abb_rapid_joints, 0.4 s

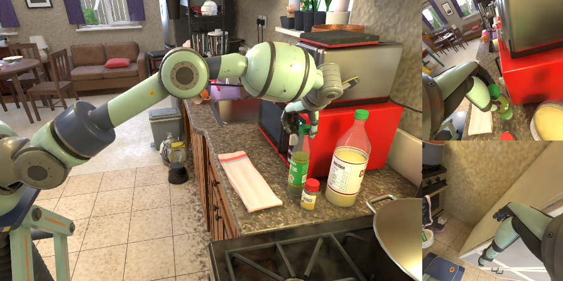R joints 135 20 -75 121 -75 101 -76, 315 4 362, 0 0 -100, 100 0 0, 96, tips 15 -12 123, 21 106 124, 4 106 125, -13 107 122. L joints 3 123 -85 46 133 -82 123, -50 878 226, -8 24 -97, 96 29 -1, 45, tips 15 -18 124, 21 -77 125, 4 -80 125, -13 -78 122. Torso joints 410. Camera 588 499 585, -87 14 -48, 18 98 -3
T_ROB_R: MoveAbsJ [135.2,19.5,-74.9,121.1,-74.6,101.3,-76.0], vmax, fine, tool0;
T_ROB_R: g_MoveTo 96.0;
T_ROB_R: Set_thumb [14.9,-12.0,123.1];
T_ROB_R: Set_index [21.1,105.6,124.2];
T_ROB_R: Set_middle [3.9,106.3,125.3];
T_ROB_R: Set_ring [-12.6,106.7,121.6];
T_ROB_L: MoveAbsJ [3.1,122.8,-85.4,46.0,133.1,-81.7,123.0], vmax, fine, tool0;
T_ROB_L: g_MoveTo 45.4;
T_ROB_L: Set_thumb [15.1,-18.2,124.2];
T_ROB_L: Set_index [20.8,-77.0,125.3];
T_ROB_L: Set_middle [4.1,-80.0,124.9];
T_ROB_L: Set_ring [-12.7,-78.2,121.9];
Set_torso [410.4];

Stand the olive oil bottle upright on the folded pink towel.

T_ROB_L: MoveAbsJ [3.2,122.6,-85.4,45.9,133.1,-81.6,123.1], vmax, fine, tool0;
T_ROB_L: g_MoveTo 40.7;
T_ROB_L: Set_thumb [15.0,-19.9,124.2];
T_ROB_L: Set_index [20.8,-72.8,125.3];
T_ROB_L: Set_middle [4.1,-75.2,125.0];
T_ROB_L: Set_ring [-12.6,-74.5,121.9];
